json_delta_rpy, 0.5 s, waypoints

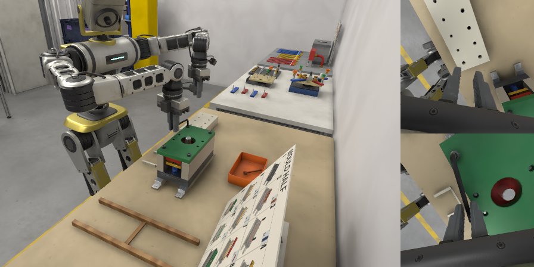R 437 -79 1007, 2 4 -100, 98 -19 1, 11. L 389 181 1052, 0 0 -100, 85 -53 0, 22. Base. Camera 889 -780 1436, -39 79 -47, 88 47 6

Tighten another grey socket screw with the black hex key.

{"right": {"position": {"x": -31.8, "y": 15.2, "z": 4.6}, "rotation": {"roll": -2.6, "pitch": 1.1, "yaw": -23.7}, "grip": 0.00}, "left": {"position": {"x": -0.3, "y": -0.2, "z": 0.2}, "rotation": {"roll": 0.1, "pitch": 0.0, "yaw": 0.0}}, "base": {"forward": 0.0, "left": 0.1, "turn_left": 0.0}}
